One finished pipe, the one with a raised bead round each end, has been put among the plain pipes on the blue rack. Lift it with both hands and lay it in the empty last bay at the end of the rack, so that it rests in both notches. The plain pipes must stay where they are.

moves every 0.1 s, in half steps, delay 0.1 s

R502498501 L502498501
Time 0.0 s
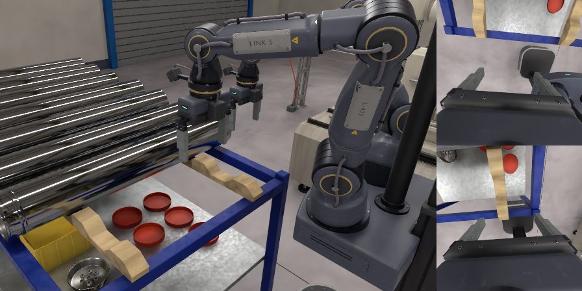C527 R523615517500600500569500573110e597532526 L494592428500600500569500573110e567521404

R502504501 L504504500
R504516501e500518500 L504516500e500518500
R504532500e502534501 L503530499e500536500
R504544500e500544500 L502542501e500544500
R502552501e497544501 L502552501e497542501
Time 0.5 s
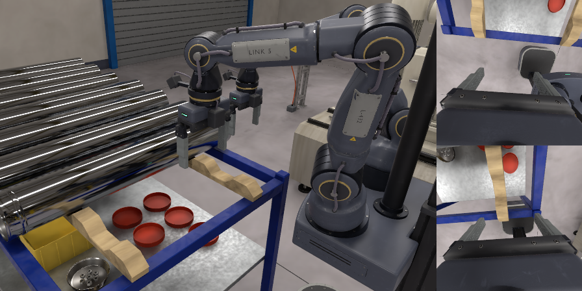C527 R523620517500600500569500573110e597536526 L493598428500600500569500573110e567524404

R502546501e497542501 L504548501e497540501
R502540501e500542500 L503540499e500540500
R503536499e500540500 L503534499e502540501
R503538499e500540500 L504538500e500542500
R502538501e500540500 L504538501e501542498
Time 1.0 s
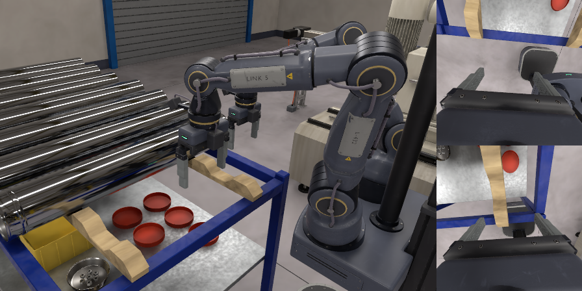C527 R523633517500600500569500573110e597549526 L494611428500600500569500573110e567538404

R502528501e504538500 L502528501e501542498
Re504522500 Le502524501
hold
hold
hold
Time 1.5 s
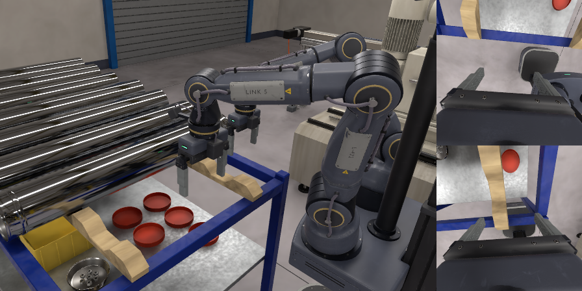C527 R523637517500600500569500573110e597554526 L493615428500600500569500573110e567543404

hold
R505502515496504509460 L484506503509494499460
R508502529491508518460 L464512504520488497460
R509500540488510526460 L450514507527486495460
R510500542487512529500 L445516509532484495500
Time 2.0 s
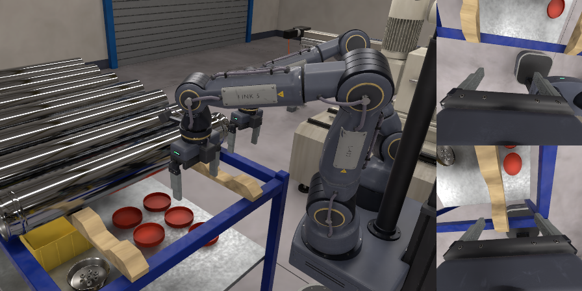C527 R524637521492600496571509570110e601553529 L488617429502600510564491576103e564543406

R511500545487512529500 L441516508532482495460
R511500545487512529460 L441516508531482497460
R509500544487512529460 L441516508531484497473
R509498544485512529471 L440516505534482496500
R508498546485512529500 L440516505534482496500
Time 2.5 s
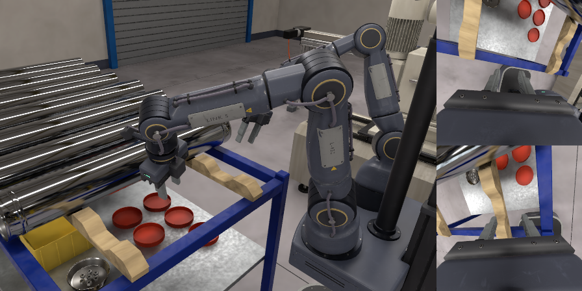C527 R526638534461591486572539558040e619550539 L470622431504591542549462578040e543546412

R510498547487512529500 L441514508532484495500
R512500547487512529500 L440514507532482495500
R510498547487512529500 L440514507532482495500
R510498547487512529500 L440512505532482495500
R510496547487512529500 L440512505532482495500
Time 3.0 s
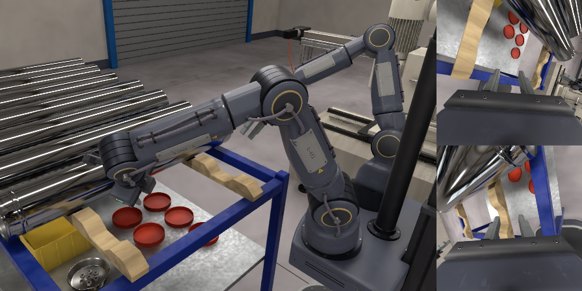C527 R528638546439577482565561545039e630551547 L455626433501576565535439571040e528553413

R510496547485512529500 L440512505532482495500
R512498547484512530500 L438512507534482496500
R512498547487512529500 L438512505531482497500
R513496550487512529500 L438512505532482495500
R513494550487512529500 L439510503532482495500
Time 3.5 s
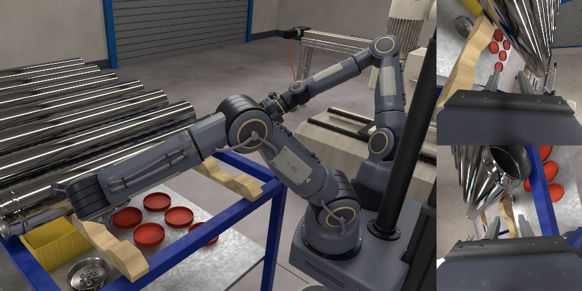C527 R531637558419556482550581530039e644563563 L438629435492555583521419555040e513567410

R513496550486512531500 L439510503534482496500
R513496552486512531500 L439510503534482496500
R511494551487512529500 L437512504532482495500
R509494550487512529500 L436510506532482495500
R506496552487512529500 L437510508532482495500
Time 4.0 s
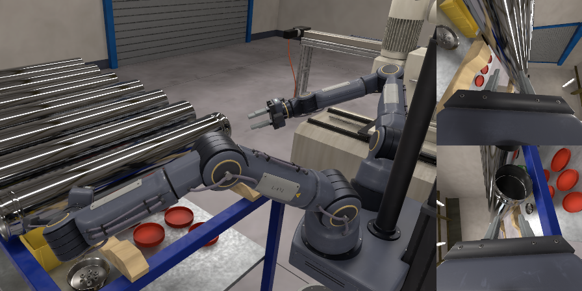C527 R534636571405530487528595515039e663591579 L420633436481528594509405530040e501585404

R502496552487512529500 L439508514532482495500
R495496547485512529500 L441506521530482494500
R487496536488512526500 L453502523526484495500
R483496523490510520500 L467500526520486497500
R486496510495504513500 L482498519513492499500
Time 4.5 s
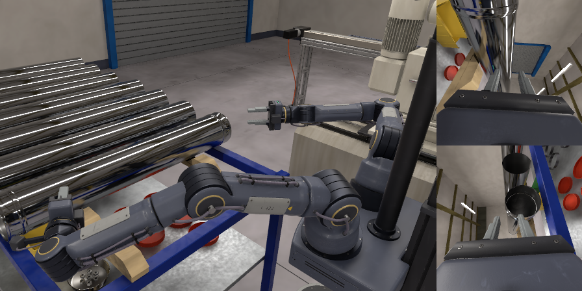C527 R532635583400504496504600502039e670625584 L405635440468504594501400505040e495602403

R493498502498502506500 L494498511507496498500
hold
R501498498499500502500
L502496501
hold
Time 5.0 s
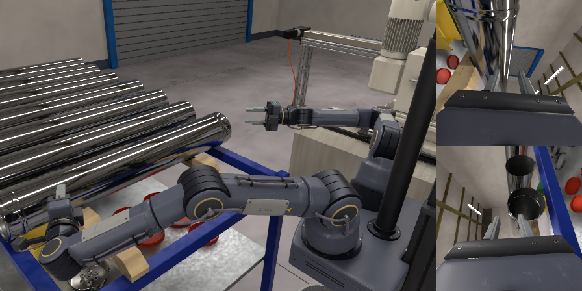C527 R530635584400500497500600500039e668633584 L404635443465500594500400500040e494603404

hold
R503498499
R503496497 L504498500
L506496500
R504498500 L504496500
hold
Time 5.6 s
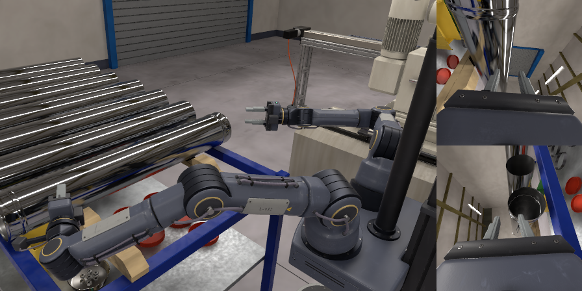C527 R531635584400500497500600500039e668633584 L404635443465500594500400500040e495603404

hold
hold
R465498497
R426498493
R403498491
R404498494
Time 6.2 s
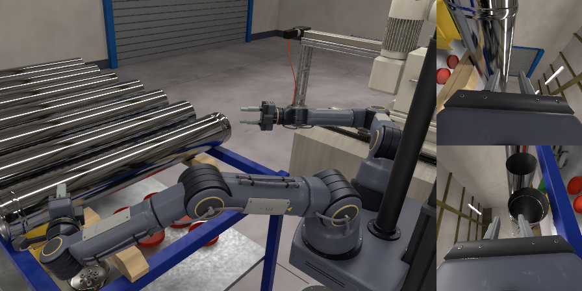C527 R520635583400500497500600500039e654635587 L404635443465500594500400500040e495603404

R412498495
R426500498
R449500500
R464498499500502500460
R481498499
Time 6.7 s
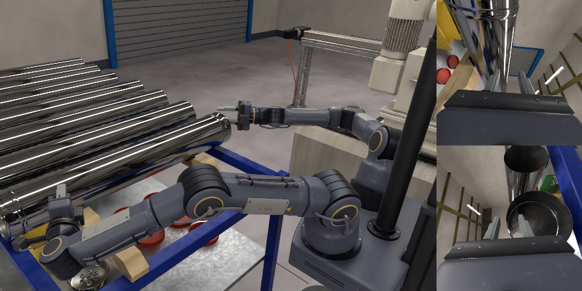C527 R500635583400500497500600500039e636636588 L404635443465500594500400500040e495602404

R491498501500500500500
hold
hold
hold
R502500501
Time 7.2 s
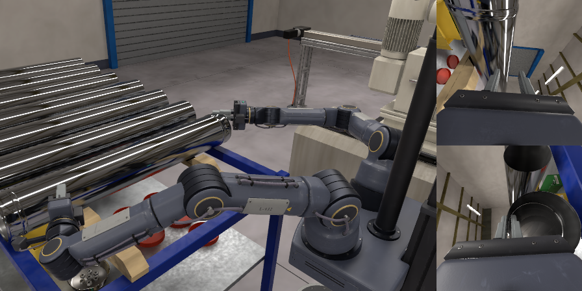C527 R498634582400500497500600500008e635635588 L404635443465500594500400500040e495603403

hold
hold
R523500524
R544500547
R564500569
R570500575
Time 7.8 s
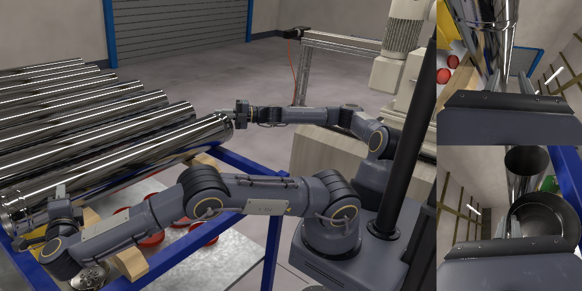C527 R501634586400500496500600500008e639633588 L404635442465500594500400500040e495603403

R572500581
R572500581
R571500578
R568500575
R556500562
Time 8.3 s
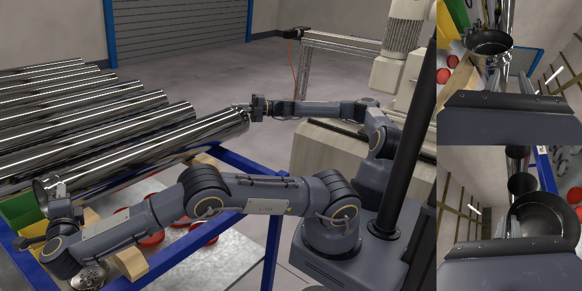C527 R519634605400500495500600500008e653626588 L404635443465500594500400500040e495602404

R542500548
R527500530
R515500516
hold
hold
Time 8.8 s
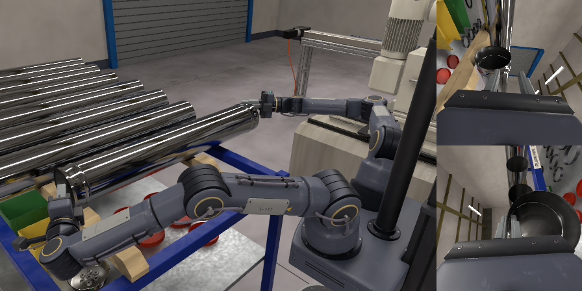C527 R529634615400500496500600500008e659624587 L404635443465500594500400500040e495603404

hold
L487496536
L471496572
L462496597
L461496599
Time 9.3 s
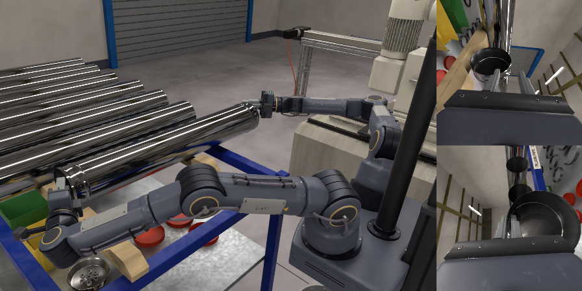C527 R529634615400500496500600500008e659624587 L398634456465500594500400500040e492606410

L467496588
L473496573
L480496554
L488498538502498501460
L495498519
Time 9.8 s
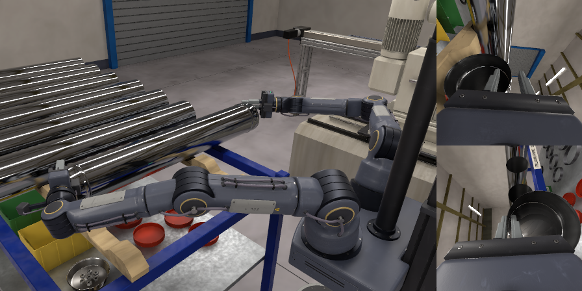C527 R529634615400500496500600500008e659624587 L392634473465500594500400500040e488614420

L498496510
L500498504
hold
hold
hold
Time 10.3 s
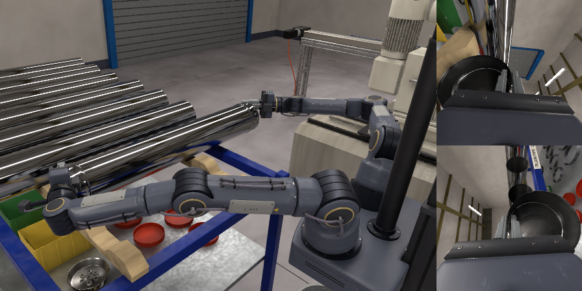C527 R529634615400500496500600500008e659624587 L391634475464500593500400500009e488616422

L503496499499500502500
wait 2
L503498499
R503496503 L503494499
R506478502 L503476497
R509456499 L506452496
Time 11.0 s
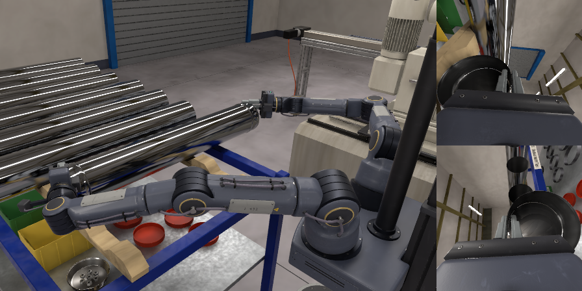C527 R529634615400500496500600500008e659624587 L391634475464500593500400500009e488615422

R519438490 L516434485
R524440481 L524436475
R518458485 L520456480
R510480495
hold
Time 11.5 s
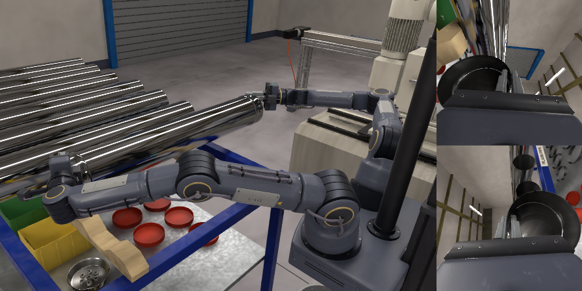C527 R532624613400500496500600500008e663616585 L394624472464501593500400500009e491602418

R502492501 L501490498
R504490495 L504488491
R509490471 L508488467e503496493
R515490444 L517488438
R521490420 L522488412
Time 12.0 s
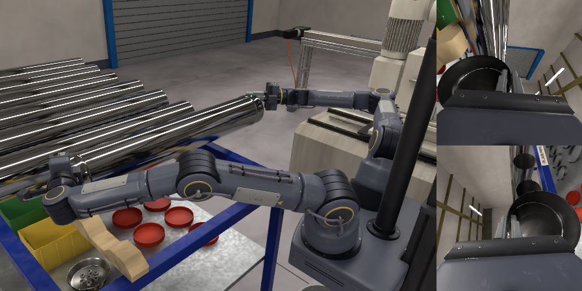C527 R533624609400500496500600500008e667616584 L395624468465501594499400500009e492601416

R524490407 L525486400
R525490400 L526488397
R525492398 L527488395
R525492398 L527488395
R523492398 L525490394
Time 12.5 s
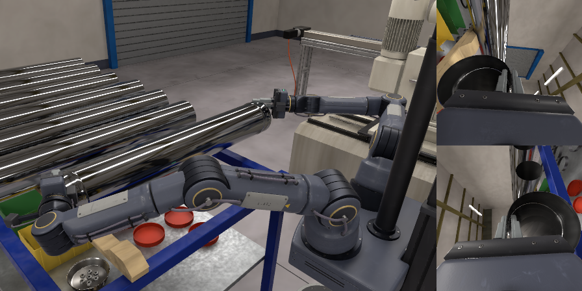C527 R537623586400500498500600500008e675621582 L400623445465501594499400501009e495600406

R523498400 L524496396
R523508406 L524504402
R520530430 L519524428
R513546460 L511542459
R506546483 L504542482
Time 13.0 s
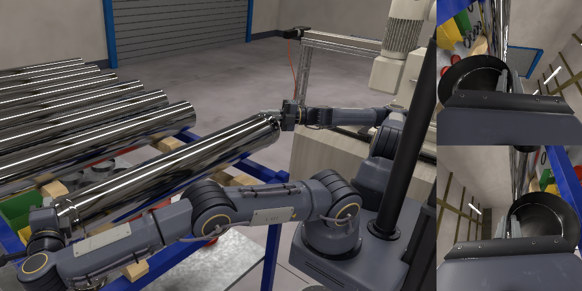C527 R542628561400500498500600500008e677636579 L406628419465501594499400501009e497611394

R505532493 L503530493501500503531
R505518498 L503516497
R504504500 L503502499
R504502500
L502500501
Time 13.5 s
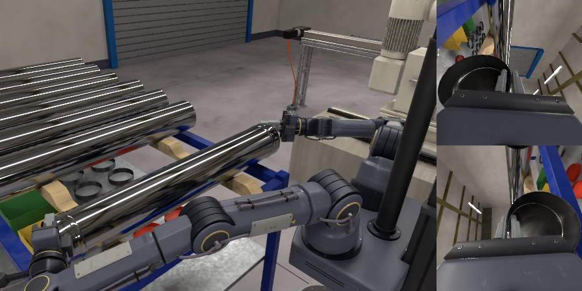C527 R542634560400499498499600500008e678642578 L406635417465500594500400500026e496616393

hold
hold
hold
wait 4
L504496501
hold
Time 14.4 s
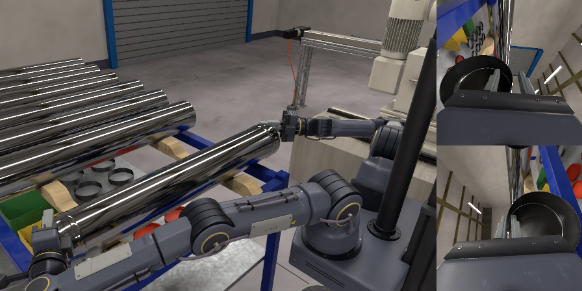C527 R542634560400499498499600500008e678642578 L406635417465500594500400500040e496616393

hold
hold
L510496480500498500500
L521496456500496500500
L528496436500496500500
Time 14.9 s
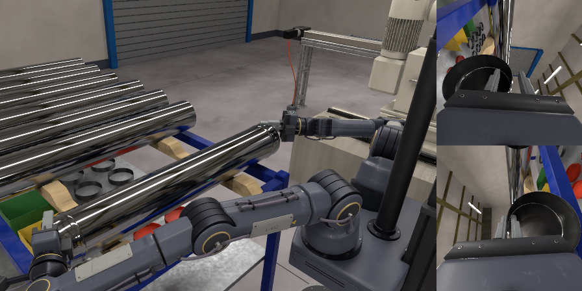C527 R542634560400500498500600500008e678642578 L407635414464500593500400500040e497615393

L532496427500494500500
L538494422
R500502496 L541488424500496500500
R483500477498498499500 L546484428
R464500454500496500500 L549476431
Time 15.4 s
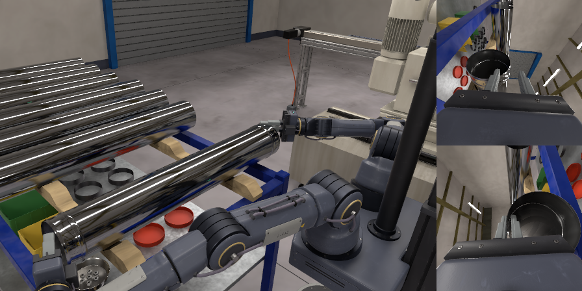C527 R542634560400500497500600500008e677641578 L416633395460500592500400500040e502615383

R453498442500494500500 L541480443500498500500
R458500446500494500532 L532484454
R477500466500498500500 L519490477
R492500482500500500500 L507496492
R498498495500500500500
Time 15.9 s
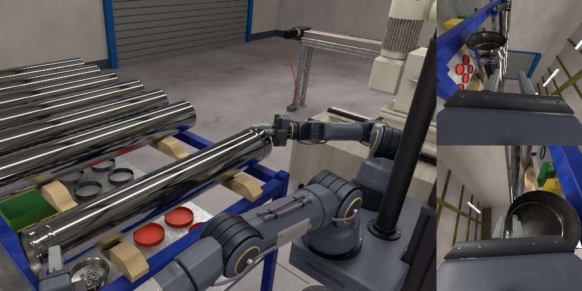C527 R533635550400500497500600500021e663647582 L424630383459500591500400500040e508612377

hold
hold
L504498501
R504498500
hold
R503498499
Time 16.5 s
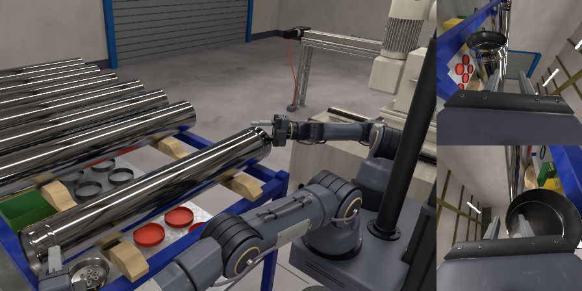C527 R533635550400500497500600500040e662647582 L424630383459500591500400500040e508612377

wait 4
L503498499
hold
hold
hold
R530498500
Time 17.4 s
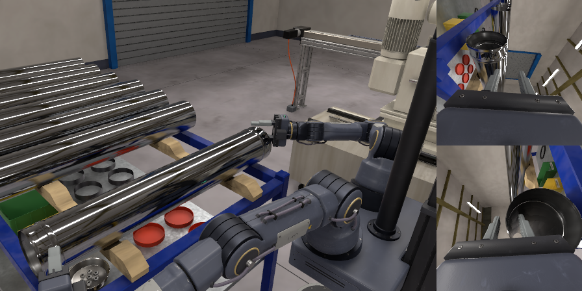C527 R533634550400500497500600500040e662647582 L424630383459500591500400500040e508613377

R559498503
R586498504
R598496507
R602488513
R600480518
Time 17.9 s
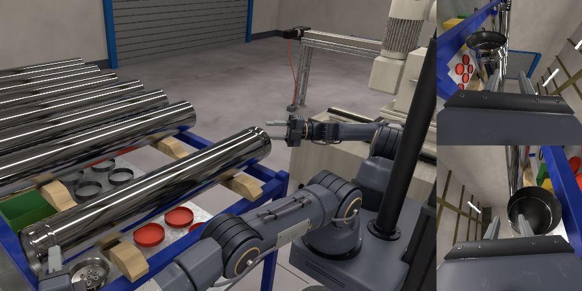C527 R549634550400500497500600500040e682643575 L424630383459500591500400500040e508613377

R585478519
R563480515
R534488511
R513494505
hold
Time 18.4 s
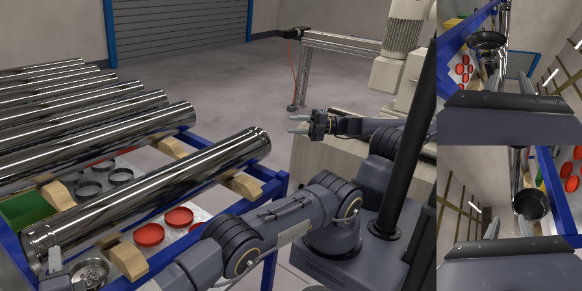C527 R568630554400500497500600500040e705630559 L424630383459500591500400500040e508613377

hold
R502500501
hold
R501500503
R501502503
hold
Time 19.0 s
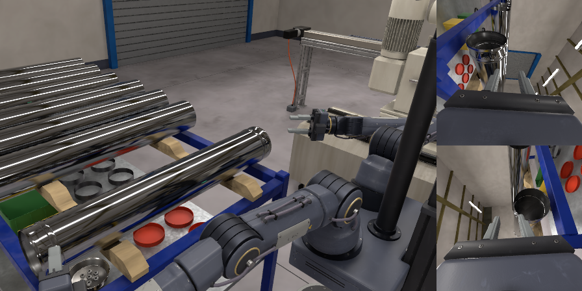C527 R568630554400500497500600500040e705630559 L424630383459500591500400500040e508613377

hold
hold
hold
hold
hold
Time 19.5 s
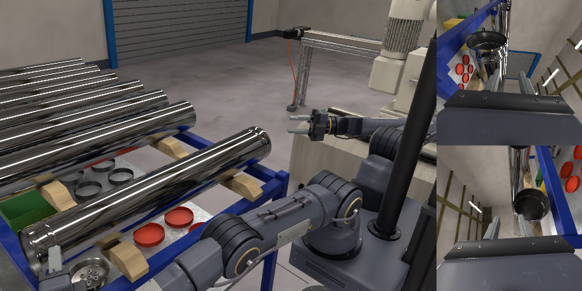C527 R568630554400500497500600500040e705630559 L424630383459500591500400500040e508613377

hold
hold
hold
hold
hold
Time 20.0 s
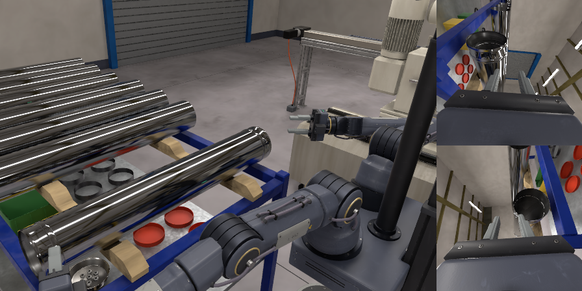C527 R568630554400500497500600500040e705630559 L424630383459500591500400500040e508613377

done
